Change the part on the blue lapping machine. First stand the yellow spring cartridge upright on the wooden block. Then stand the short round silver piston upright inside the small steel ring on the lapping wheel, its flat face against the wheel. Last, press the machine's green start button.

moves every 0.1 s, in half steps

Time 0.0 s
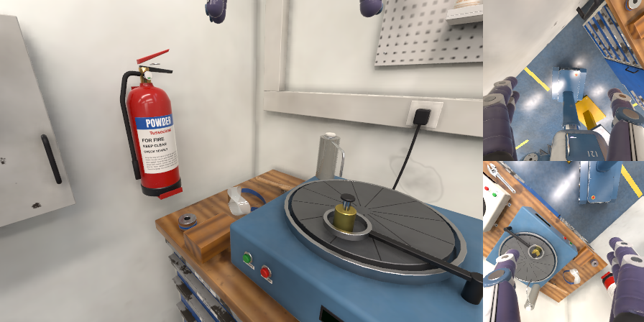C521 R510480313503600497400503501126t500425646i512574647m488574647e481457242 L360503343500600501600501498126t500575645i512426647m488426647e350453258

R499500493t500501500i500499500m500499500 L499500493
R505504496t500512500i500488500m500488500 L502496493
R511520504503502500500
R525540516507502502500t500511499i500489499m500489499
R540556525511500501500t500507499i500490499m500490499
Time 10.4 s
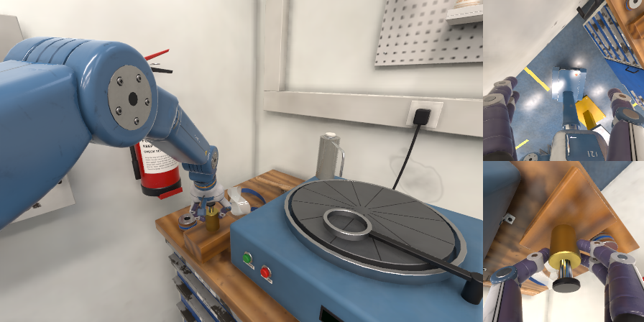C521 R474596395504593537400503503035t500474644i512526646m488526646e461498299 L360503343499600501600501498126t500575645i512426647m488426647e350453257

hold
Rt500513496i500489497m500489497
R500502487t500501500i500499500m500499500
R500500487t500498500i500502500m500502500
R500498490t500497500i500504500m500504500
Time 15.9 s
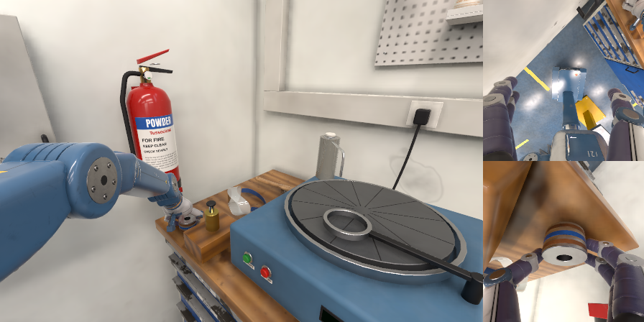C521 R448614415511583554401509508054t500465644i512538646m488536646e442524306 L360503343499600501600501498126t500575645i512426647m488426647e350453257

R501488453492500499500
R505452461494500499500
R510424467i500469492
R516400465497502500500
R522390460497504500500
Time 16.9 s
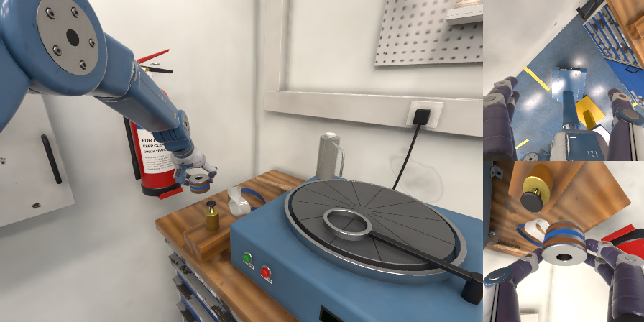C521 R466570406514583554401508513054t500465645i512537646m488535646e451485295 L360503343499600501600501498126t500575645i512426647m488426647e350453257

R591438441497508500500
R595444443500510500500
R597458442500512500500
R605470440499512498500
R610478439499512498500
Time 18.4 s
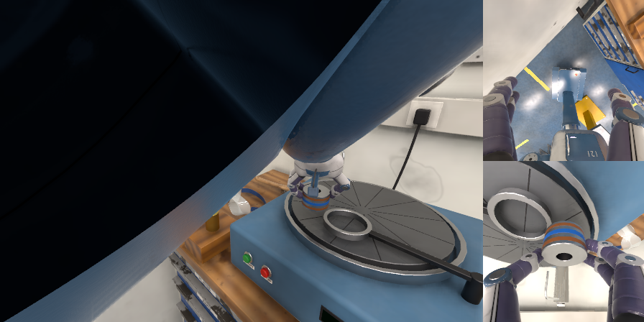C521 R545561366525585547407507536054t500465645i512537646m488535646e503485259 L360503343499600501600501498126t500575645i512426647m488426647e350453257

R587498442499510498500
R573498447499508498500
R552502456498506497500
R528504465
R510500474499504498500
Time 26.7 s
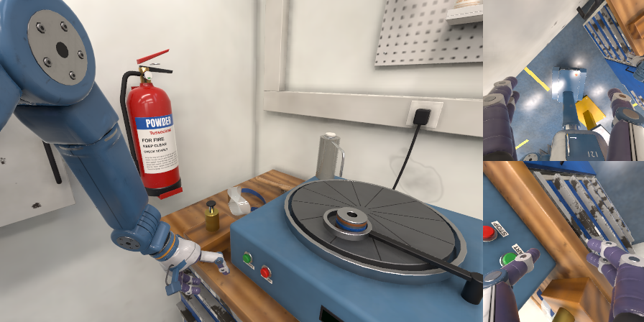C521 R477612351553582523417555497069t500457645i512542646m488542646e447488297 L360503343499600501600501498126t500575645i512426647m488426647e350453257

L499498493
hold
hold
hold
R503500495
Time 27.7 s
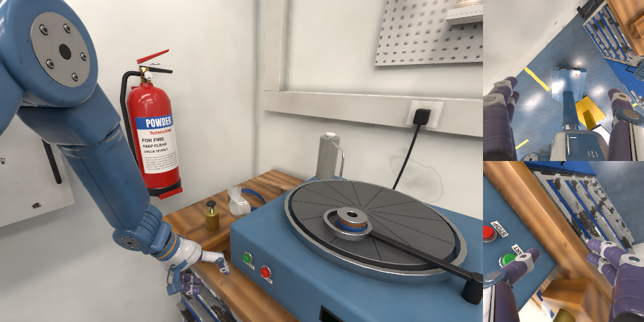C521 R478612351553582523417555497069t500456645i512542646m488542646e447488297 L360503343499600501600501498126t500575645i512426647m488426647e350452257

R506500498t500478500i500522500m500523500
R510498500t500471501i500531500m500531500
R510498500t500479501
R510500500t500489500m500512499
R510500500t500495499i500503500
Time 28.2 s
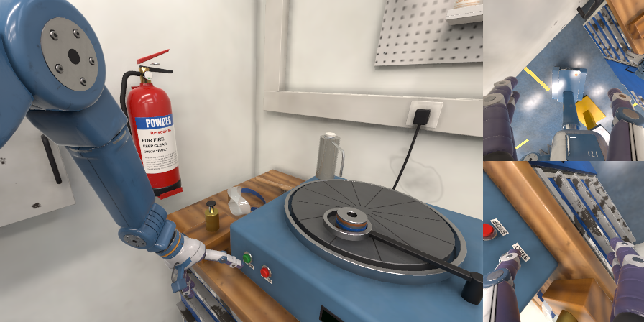C521 R480612353553582523417555497126t500427646i512574646m488574646e449489297 L360503343499600501600501498126t500575645i512426647m488426647e350452257

R510498500
R510496500t500498499
R510498500
R511498501
R510500503
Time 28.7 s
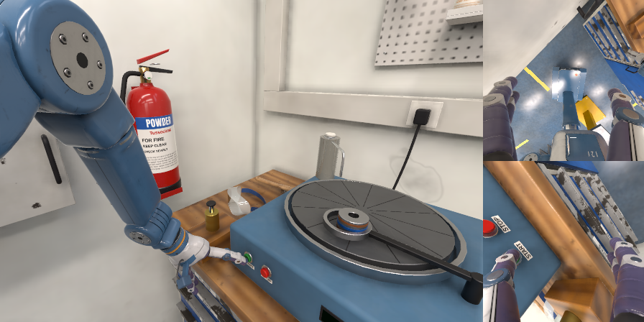C521 R482612355553582522417555497126t500426646i512574647m488574646e451490298 L360503343500600501600501498126t500575645i512426647m488426647e350452257

R511500504
R502500493
L503502498
Rt500497499
hold
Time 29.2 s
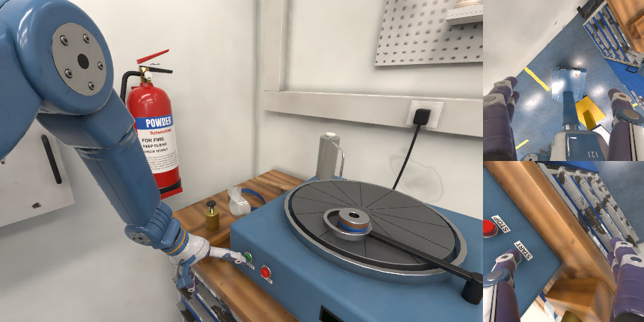C521 R482612355554581523417555498126t500426646i512574647m488574646e451490298 L360503343499600501600501498126t500575645i512426647m488426647e350452257

Rt500498500
hold
R498500491t500497499
R485500478
R472492464
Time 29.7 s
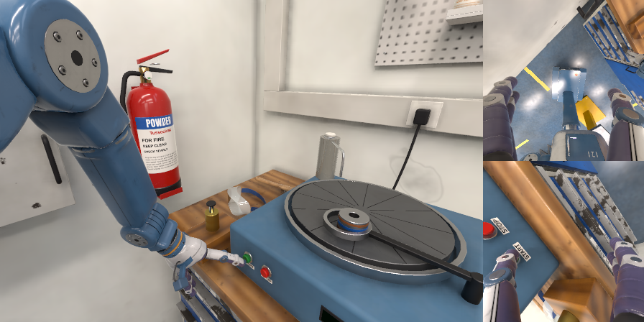C521 R479612353553582523417555497126t500424645i512574647m488574646e449489298 L360503343499600501600501498126t500575645i512426647m488426647e350452257

R459470451
R452446446t500501500
R459430451
R470430462
R480448475500500500500 L501498494
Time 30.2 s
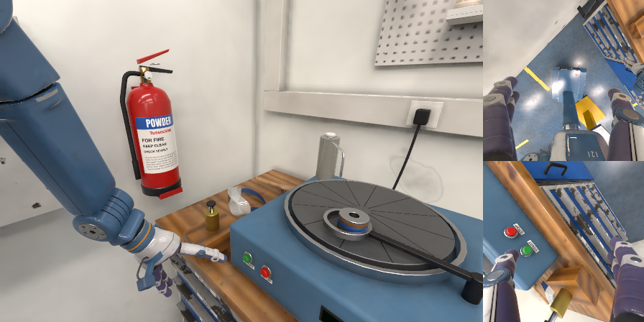C521 R469597343553581523417556497126t500424645i512574647m488574646e437476289 L360503342499600501600501498126t500575645i512426647m488426647e350452257

R486466486
hold
R501496494
hold
hold
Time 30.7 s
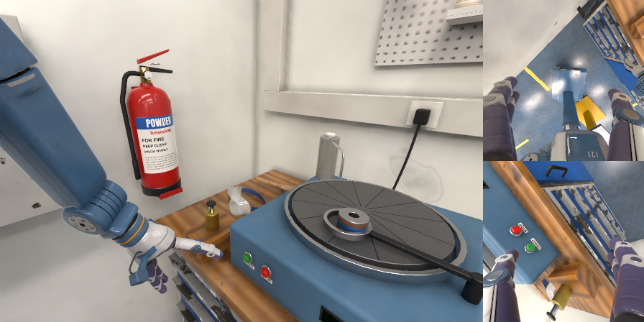C521 R468595342553581523417555497126t500424645i512574647m488574646e434472286 L360503343499600501600501498126t500575645i512426647m488426647e350452257

hold
hold
hold
R501500494
hold
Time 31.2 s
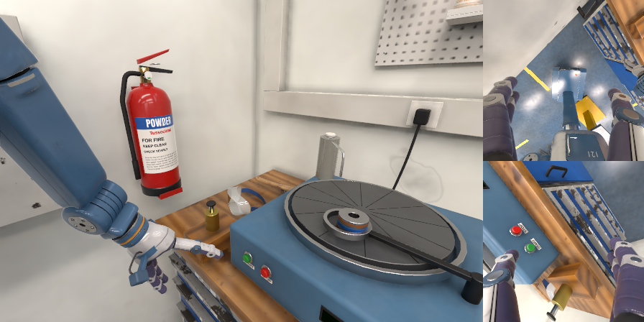C521 R468595342553581523417555497126t500424645i512574647m488574646e434472286 L360503343499600501600501498126t500575645i512426647m488426647e350452257

hold
hold
hold
hold
hold
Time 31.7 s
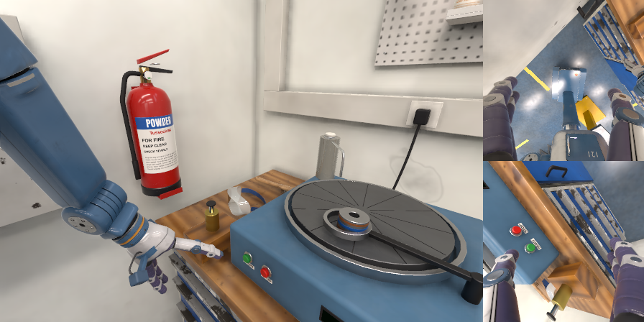C521 R468595342553581523417555497126t500424645i512574647m488574646e434472286 L360503343499600501600501498126t500575645i512426647m488426647e350452257

hold
hold
hold
hold
hold
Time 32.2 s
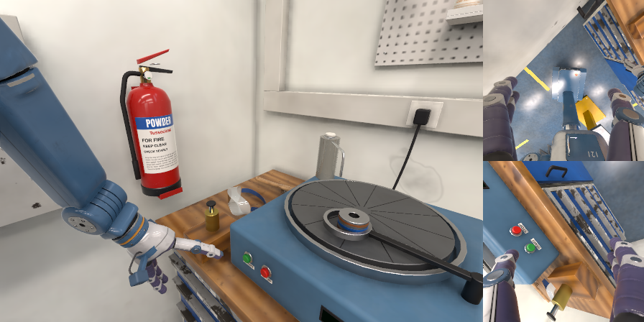C521 R468595342553581523417555497126t500424645i512574647m488574646e434472286 L360503343499600501600501498126t500575645i512426647m488426647e350452257

hold
hold
hold
hold
hold
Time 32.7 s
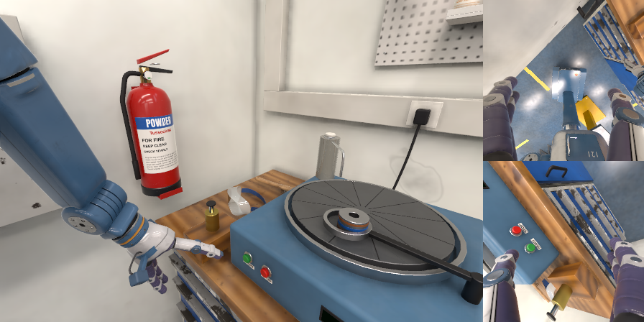C521 R468595342553581523417555497126t500424645i512574647m488574646e434472286 L360503343499600501600501498126t500575645i512426647m488426647e350452257

hold
hold
hold
hold
hold
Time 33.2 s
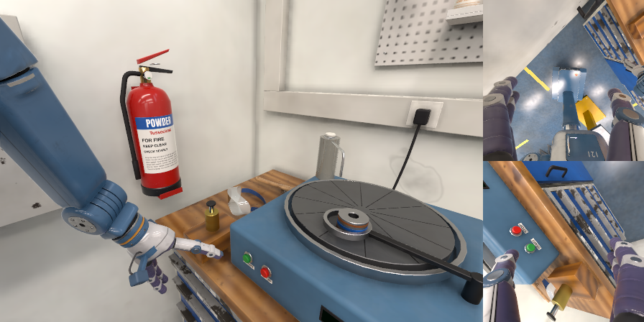C521 R468595342553581523417555497126t500424645i512574647m488574646e434472286 L360503343499600501600501498126t500575645i512426647m488426647e350452257

hold
hold
hold
hold
hold
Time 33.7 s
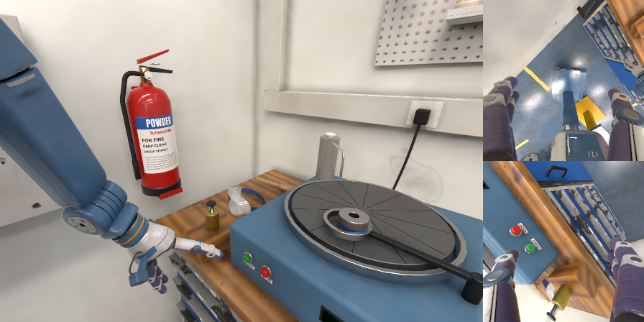C521 R468595342553581523417555497126t500424645i512574647m488574646e434472286 L360503343499600501600501498126t500575645i512426647m488426647e350452257

hold
hold
hold
hold
hold
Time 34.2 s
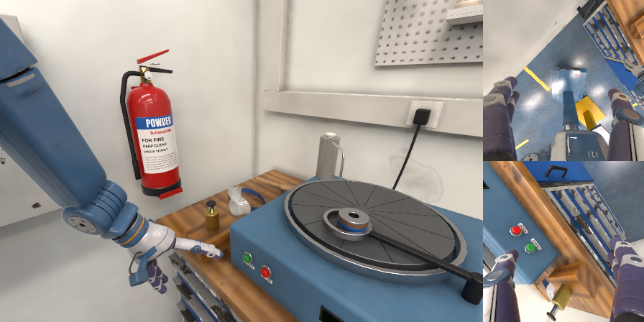C521 R468595342553581523417555497126t500424645i512574647m488574646e434472286 L360503343499600501600501498126t500575645i512426647m488426647e350452257

hold
hold
hold
hold
hold
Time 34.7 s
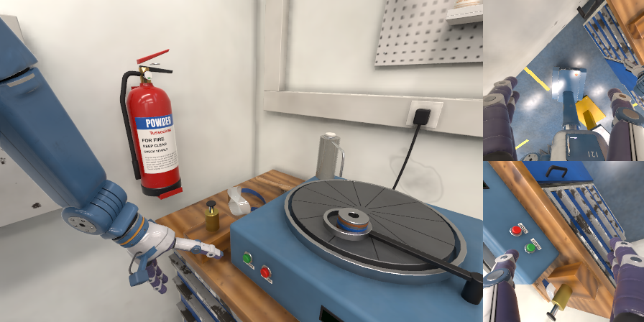C521 R468595342553581523417555497126t500424645i512574647m488574646e434472286 L360503343499600501600501498126t500575645i512426647m488426647e350452257

hold
hold
hold
hold
hold
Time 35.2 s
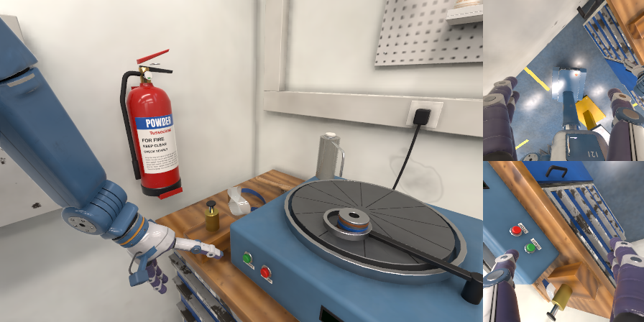C521 R468595342553581523417555497126t500424645i512574647m488574646e434472286 L360503343499600501600501498126t500575645i512426647m488426647e350452257

hold
hold
hold
hold
hold
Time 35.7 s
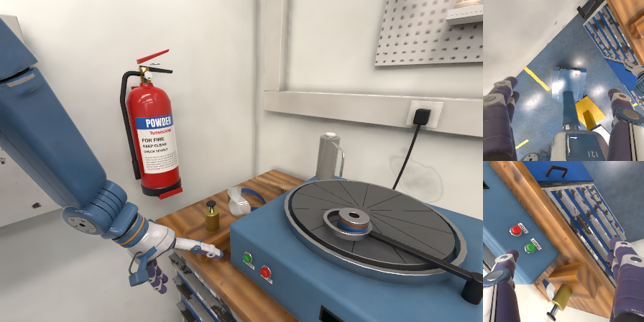C521 R468595342553581523417555497126t500424645i512574647m488574646e434472286 L360503343499600501600501498126t500575645i512426647m488426647e350452257

hold
hold
hold
hold
hold
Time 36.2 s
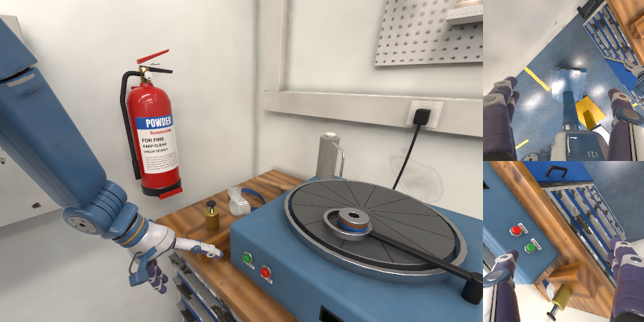C521 R468595342553581523417555497126t500424645i512574647m488574646e434472286 L360503343499600501600501498126t500575645i512426647m488426647e350452257

hold
hold
hold
hold
hold
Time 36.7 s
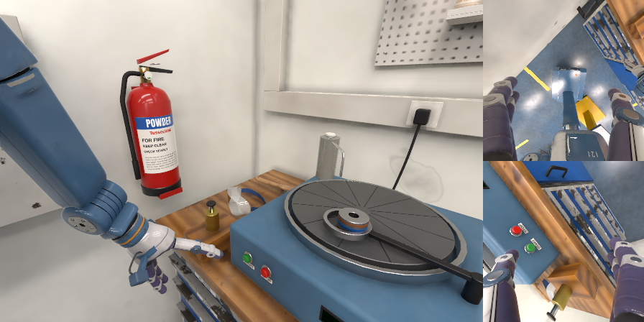C521 R468595342553581523417555497126t500424645i512574647m488574646e434472286 L360503343499600501600501498126t500575645i512426647m488426647e350452257

done
